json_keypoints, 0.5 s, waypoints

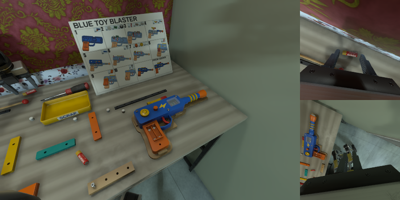R 322 -269 287, 0 0 -100, -26 -97 0, 15. L 417 651 34, 17 20 -97, 77 -64 0, 62. Base. Head 12 45. Camera 119 17 384, 69 15 -71, 21 -98 0
{"right": {"points": [321.8, -269.2, 407.3, 326.3, -252.2, 287.3, 317.1, -286.3, 287.3]}, "left": {"points": [396.7, 626.9, 149.6, 448.1, 624.7, 33.7, 385.2, 677.0, 33.7]}, "base": [0.0, 0.0, 0.000], "head": [0.211, 0.785]}

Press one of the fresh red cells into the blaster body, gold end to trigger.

{"right": {"points": [321.8, -269.1, 407.4, 326.3, -252.2, 287.4, 317.1, -286.3, 287.4]}, "left": {"points": [397.7, 626.6, 139.5, 449.1, 624.0, 23.7, 386.6, 676.9, 23.7]}}
